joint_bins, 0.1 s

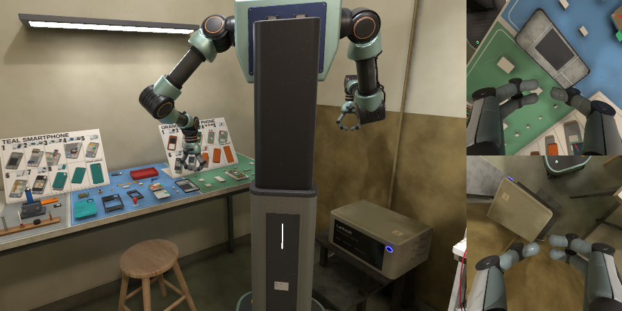R joints 17 16 97 16 -113 -76, 490 -321 230, 0 0 -100, 20 98 0, 13, tips 0 -15 130, 12 14 130, -12 15 131. L joints -27 42 100 39 -70 -91, 280 435 68, 0 0 -100, 14 99 0, 16, tips 0 17 129, 12 -16 131, -12 -16 131. Torso joints 907. Base. Camera -969 5 511, 95 17 -27, 17 -98 -3

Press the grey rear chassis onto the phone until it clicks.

128 128 128 128 128 128 26 128 128 128 128 128 128 128 128 128 118 141 126 139 141 141 32 128 128 128 128 128 128 128 128 128 128 128 128 128
